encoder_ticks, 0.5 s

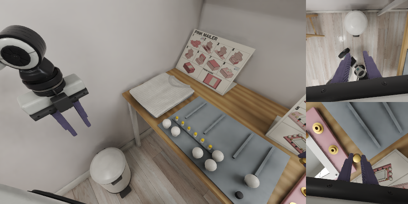R joints 52 70 -57 86 -102 86 -83, 448 -485 95, 0 0 -100, 100 9 0, 22. L joints 102 77 -93 133 97 -94 -64, 319 303 224, 0 0 -100, 86 -51 0, 36. Torso joints 377. Base. Camera 148 19 586, 67 16 -73, 23 -97 0
2643,2850,1402,3023,892,3031,1100,22,3203,2929,989,3563,3156,976,1316,36,377,0,0,2048

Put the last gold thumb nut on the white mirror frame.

2620,2910,1402,3004,927,2998,791,0,3203,2929,989,3563,3156,976,1316,36,377,0,0,2048
